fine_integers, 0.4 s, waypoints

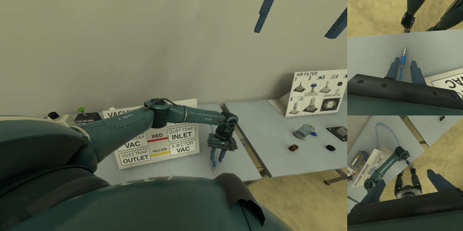R 451 -69 562, 0 0 -100, 0 -100 0, 110. L 408 -58 55, -41 -7 -91, -20 98 1, 30. Base. Head 24 46. Camera 103 33 603, 64 28 -72, 40 -92 0
45139,-6910,56189,31415,4,0,11000,40769,-5847,5451,2815,-27001,458,2962,0,0,0,4151,7991

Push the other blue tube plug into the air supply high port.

45117,-6917,56160,31419,4,-7,11000,40492,-6252,2761,3132,-27878,388,2962,14,4,-2,4143,7971
